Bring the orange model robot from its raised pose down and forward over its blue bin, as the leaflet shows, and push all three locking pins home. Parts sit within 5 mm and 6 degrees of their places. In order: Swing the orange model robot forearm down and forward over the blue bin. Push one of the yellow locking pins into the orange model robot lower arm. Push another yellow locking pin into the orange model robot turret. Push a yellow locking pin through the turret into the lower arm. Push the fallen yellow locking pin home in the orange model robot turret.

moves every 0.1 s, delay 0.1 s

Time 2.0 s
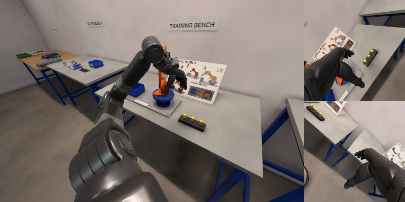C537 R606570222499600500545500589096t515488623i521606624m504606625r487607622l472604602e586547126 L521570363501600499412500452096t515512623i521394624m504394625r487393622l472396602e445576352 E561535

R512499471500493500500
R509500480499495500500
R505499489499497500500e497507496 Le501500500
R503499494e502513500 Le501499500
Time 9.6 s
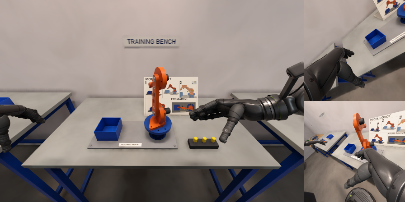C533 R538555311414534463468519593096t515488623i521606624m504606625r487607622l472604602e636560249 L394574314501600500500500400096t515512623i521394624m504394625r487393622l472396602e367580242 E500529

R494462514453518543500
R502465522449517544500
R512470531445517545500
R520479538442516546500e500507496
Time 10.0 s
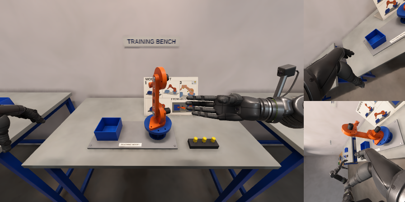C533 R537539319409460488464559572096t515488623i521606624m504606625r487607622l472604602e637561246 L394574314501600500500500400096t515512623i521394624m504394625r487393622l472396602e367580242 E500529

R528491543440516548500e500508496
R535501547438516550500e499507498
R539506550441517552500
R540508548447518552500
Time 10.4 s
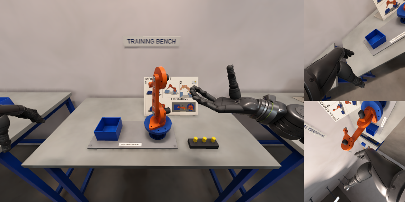C533 R551536339456430556430566527096t515488623i521606624m504606625r487607622l472604602e637564245 L394574314501600500500500400096t515512623i521394624m504394625r487393622l472396602e366580242 E500529

R537514543452519550500
R534522535455518547500
R530533526456517545500e496515511
R524542516456517543500e495516512
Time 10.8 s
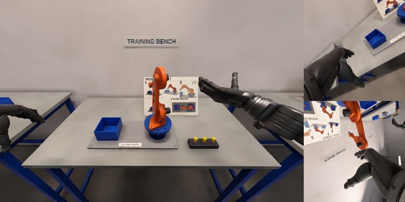C533 R567545356511470595404523518096t515488623i521606624m504606625r487607622l472604602e635568250 L394574314501600500500500400096t515512623i521394624m504394625r487393622l472396602e366580242 E500529

R518548507456516541500e494517512
R511548497458515537500e495516509
R505547489460514534500e494516509
R499545482461513530500e494517509
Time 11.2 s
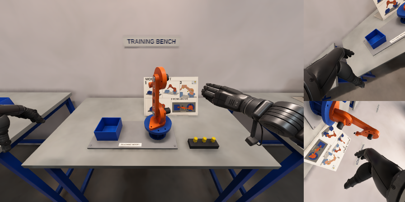C533 R573567356529539588408488536096t515488623i521606624m504606625r487607622l472604602e633575253 L394574314501600500500500400096t515512623i521394624m504394625r487393622l472396602e367580242 E500529

R495541477463512527500e493516510
R493536472464511523500e494515508
R492532469466509520500e494516506
R491527467469507517500e493514506
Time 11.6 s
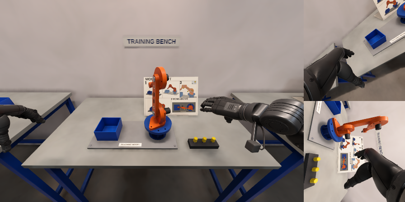C533 R570584344519583553420482557096t515488623i521606624m504606625r487607622l472604602e631581256 L394574314501600500500500400096t515512623i521394624m504394625r487393622l472396602e367580242 E500529

R492522467471506514500e494513505
R492516468474505512500e494511505
R494512472478504509500e495510504
R495509475481503507500e496508503
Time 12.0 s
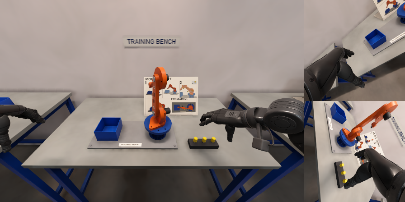C533 R567592331506598519427491568096t515488623i521606624m504606625r487607622l472604602e629586257 L394574314501600500500500400096t515512623i521394624m504394625r487393622l472396602e367580242 E500529

R497507479484503505500e497506502
R497504483488502504500e497505502
R498502488491501503500e498504502
R499501493e498502501
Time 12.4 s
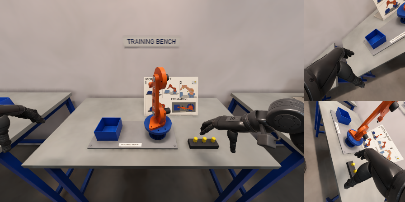C533 R565595323501600501429499570096t515488623i521606624m504606625r487607622l472604602e628588258 L394574314501600500500500400096t515512623i521394624m504394625r487393622l472396602e367580242 E500529

hold
hold
hold
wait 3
L508495505503504499500e497493496
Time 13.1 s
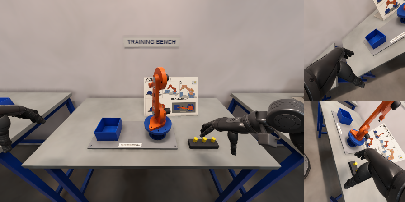C533 R565595322500600500429500570096t515488623i521606624m504606625r487607622l472604602e628588258 L394574314501600500500500400096t515512623i521394624m504394625r487393622l472396602e367580242 E500529

L515491510505508497500e495486494
L520489513507511497500
L521488514507511496500
L523488515508512496500
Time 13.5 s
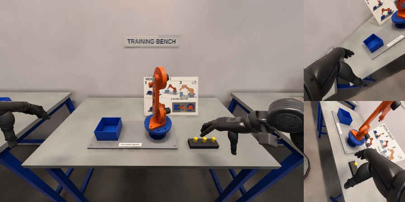C533 R565595322500600500429500570096t515488623i521606624m504606625r487607622l472604602e628588258 L400571318504600506489507401096t515512623i521394624m504394625r487393622l472396602e365575241 E500529

L524487516508512496500
R501500500499500500500 L526487517509514495500
L527486517510514495500
L528486518510515495500
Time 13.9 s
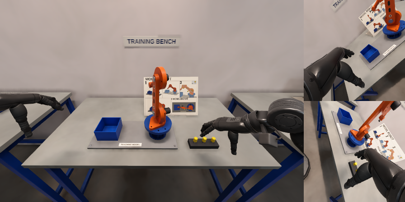C533 R565595322500600499429501570096t515488623i521606624m504606625r487607622l472604602e628588258 L410566325512598516473519406096t515512623i521394624m504394625r487393622l472396602e367576247 E500529

L529487518510515495500
L529488519510515495500
L529488519510515495500
L528488519510515495500
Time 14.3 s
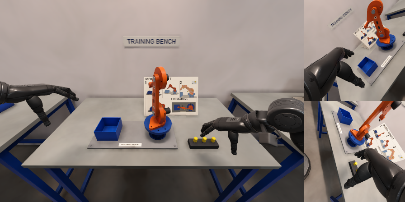C533 R565595322500600499429501570096t515488623i521606624m504606625r487607622l472604602e627588258 L421561332522594525456533416096t515512623i521394624m504394625r487393622l472396602e371581258 E500529

L527488519509514495500
L525489517509513495500
L523489515509513495500
L521489514509512496500
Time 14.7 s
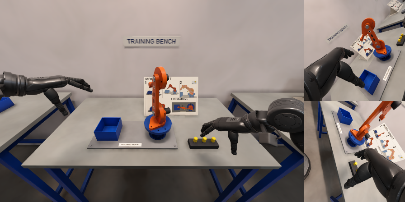C533 R565595322500600499429501570096t515488623i521606624m504606625r487607622l472604602e627588258 L432556340534589531444546431096t515512623i521394624m504394625r487393622l472396602e378585268 E500529

L520489514508511496500
L520489513507511496500
L518490511506510497500
L512493507504506498500
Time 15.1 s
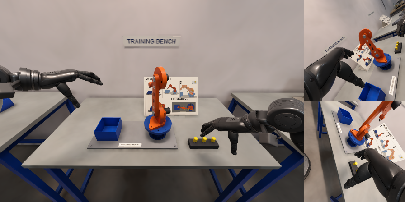C533 R565595322500600499429501570096t515488623i521606624m504606625r487607622l472604602e627588258 L441552346543583534436555446096t515512623i521394624m504394625r487393622l472396602e384586277 E500529

L505497502502502499500
hold
hold
L499499499
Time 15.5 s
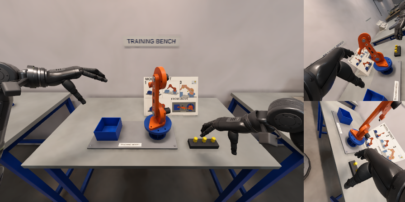C533 R565595322500600499429501570096t515488623i521606624m504606625r487607622l472604602e627588258 L443551347546582535435557450096t515512623i521394624m504394625r487393622l472396602e385587277 E500529

hold
hold
L499498499
hold
hold
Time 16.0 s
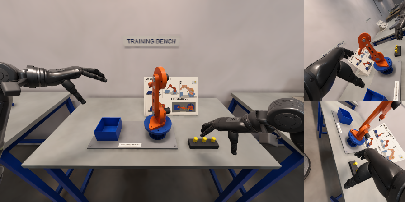C533 R565595322500600499429501570096t515488623i521606624m504606625r487607622l472604602e627588258 L442551347546582535435557450096t515512623i521394624m504394625r487393622l472396602e385587278 E500529

hold
B501500500
B509500500
B523500500
B536500500
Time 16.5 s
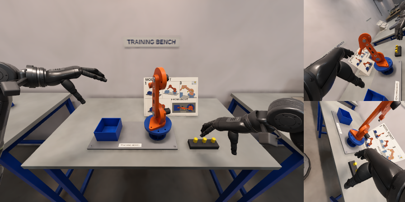C533 R565594324500600500429500570096t515488623i521606624m504606625r487607622l472604602e627588262 L442550349546582535435558450096t515512623i521394624m504394625r487393622l472396602e385587282 E500529

B543500501
B540500501
B530500500
hold
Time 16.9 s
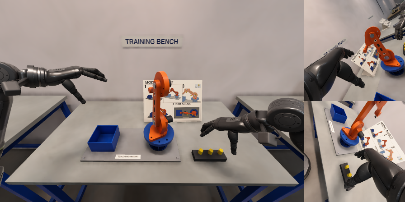C533 R565594324500600498430502571096t515488623i521606624m504606625r487607622l472604602e626587257 L442550350546582534435557450096t515512623i521394624m504394625r487393622l472396602e384585279 E500529

hold
hold
hold
hold
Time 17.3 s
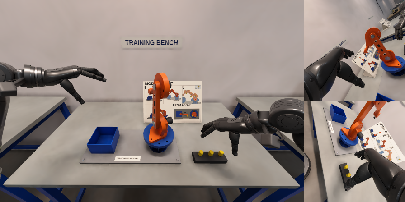C532 R565593319500600499429501571096t515488623i521606624m504606625r487607622l472604602e626587256 L442549345546582535435558450096t515512623i521394624m504394625r487393622l472396602e384585277 E500529

hold
hold
hold
hold
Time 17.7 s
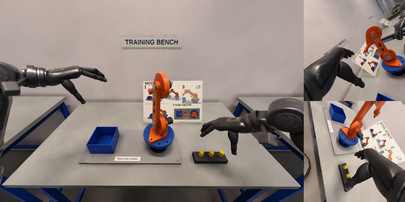C533 R565593321500600499429501571096t515488623i521606624m504606625r487607622l472604602e628586256 L443549346546582535435557450096t515512623i521394624m504394625r487393622l472396602e386585276 E500529

hold
hold
L509498505498501499500t500498501i500502501m500503500r500503500l500502501
L517497510496502499500t500492501i500508501m500508500r500508500l500506503
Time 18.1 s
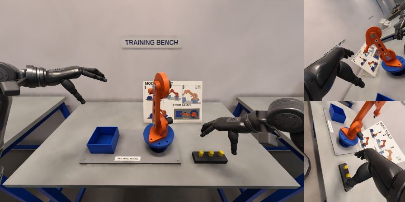C533 R564593320500600499429501571096t515488623i521606624m504606625r487607622l472604602e626587256 L443549347546582534435557450096t515512623i521395624m504394625r487394622l472396603e385585278 E500529

L524497513495503499500t500489501i500511501m500512500r500512500l500508504
L526497513494503499500t500488500i500513500m500512500r500512500
L527498515494503498500t500488500i500511500m500512500r500512500l501505502
L526498516494503498500t500495500i500502500m500502500r500506500l501506503
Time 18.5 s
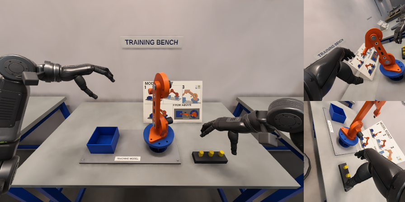C533 R565593320500600499429501571096t515488623i521606624m504606625r487607622l472604602e626587256 L453548352549584525434554448072t515497624i521410625m504409625r488409622l472404607e392582286 E500529

L528498517493503498500t500482500i500509500m500506500r500505500l500508503
L530496516493503498500t500497500i500503500m500503500l500506502
L532496517493504497500t500489500i500506500m500504500
L532497518493504497500t500506500i500499500
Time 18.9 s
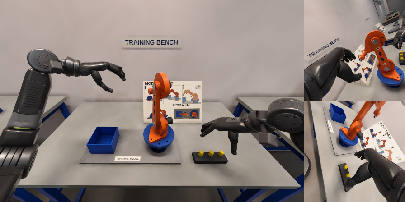C533 R566593321500600499429501571096t515488623i521606624m504606625r487607622l472604602e628586257 L466547359552584514433551446057t515487625i521416626m504414625r488414622l472412609e402577294 E500529

L532498518492503498500t500505500
L532498517492503498500i500498500
L531498517493503498500
L530498518493504497500
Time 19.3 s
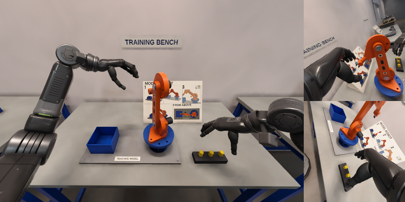C533 R565593321500600499429501571096t515488623i521606624m504606625r487607622l472604602e627586257 L479547366555583502432547444062t515492625i521415626m504414625r488414622l472412609e414572302 E500529

L527497517494503498500
L525497515494503498500
L522502511494504501500
L520508507494506503500
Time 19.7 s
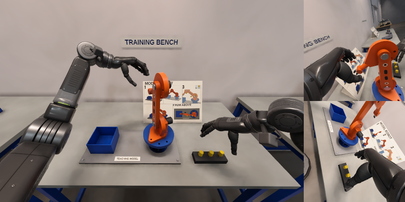C533 R565593321500600499429501571096t515488623i521606624m504606625r487607622l472604602e627586256 L489547372557582491429542443062t515492624i521415626m504414625r488414622l472412609e425565306 E500529

L518513504495506505500
L516515501496506506500
L510510500497504505500
L503503499499502502500
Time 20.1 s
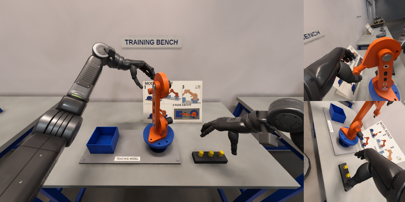C533 R565593321500600499429501571096t515488623i521606624m504606625r487607622l472604602e627586256 L496553373549585481422533447062t515492624i521415626m504414625r488414622l472412609e433560308 E500529

L499499499
hold
hold
L502503498t500495500i500504500m500505500r500505500l500505500
